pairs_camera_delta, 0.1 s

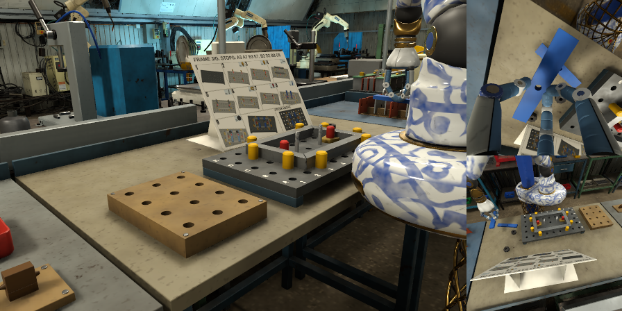R 510 -177 1128, 3 96 29, -75 21 -62, 18, tips 0 -32 146, 8 8 142, -3 8 144. Base. Camera 298, -2 -96 -29

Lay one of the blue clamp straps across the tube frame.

position x=-36 y=+7 z=-27 rotation rx=-0.4 ry=+0.0 rz=+0.1 grip=-15 thumb thumb_x=+0 thumb_y=+24 thumb_z=-10 index index_x=-15 index_y=-13 index_z=-12 middle middle_x=+17 middle_y=-18 middle_z=-16 | base forward=+0 left=+0 turn_left=+0.0
